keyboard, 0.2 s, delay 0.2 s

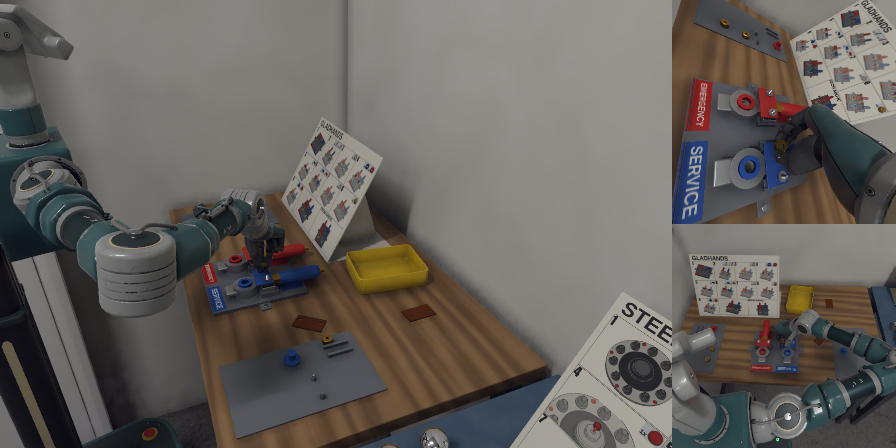R -177 589 935, 0 100 -1, 20 1 98, 10, tips 15 35 123, 24 61 125, 6 60 125, -10 43 56, -22 41 51. Base. Camera 1530, 0 46 89, 100 1 0

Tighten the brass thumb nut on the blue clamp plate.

> e17 x10 thumb 0 1 -1
